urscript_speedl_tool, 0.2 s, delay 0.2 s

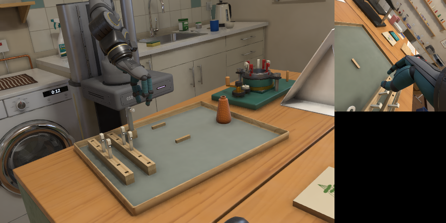R -88 253 752, 0 100 1, 69 0 -72, 13, tips 13 21 104, 13 58 106, 5 37 62. Base. Camera 1264, -3 36 93, 100 9 0

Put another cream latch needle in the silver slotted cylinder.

speedl(in_tool([-0.167, 0.016, 0.084, 0.00, 0.05, 0.21]), a=5)
rq_move(212)
set_thumb([0.000, 0.000, 0.000])
set_index([0.000, 0.000, 0.000])
set_middle([0.000, 0.000, 0.000])
set_base([0.000, 0.000, 0.00])
